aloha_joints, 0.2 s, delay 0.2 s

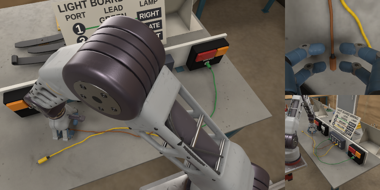R joints -46 39 102 1 38 -109, 680 409 21, 0 2 -100, -90 44 1, 22, tips 19 -19 131, 18 19 130, -18 19 130, -18 -19 131. Torso joints 405. Base. Camera 332 238 739, 48 -19 -86, -33 -94 2
[-0.797, 0.681, 1.779, 0.016, 0.667, -1.902, 0.17, 0.019, -0.019, 0.131, 0.018, 0.019, 0.130, -0.018, 0.019, 0.130, -0.018, -0.019, 0.131, 0.405, 0.000, 0.000, 0.000]

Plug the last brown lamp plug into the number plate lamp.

[-0.800, 0.699, 1.781, 0.007, 0.642, -1.903, 0.18, 0.019, -0.019, 0.131, 0.018, 0.019, 0.130, -0.018, 0.020, 0.130, -0.018, -0.020, 0.131, 0.405, 0.000, 0.000, 0.000]
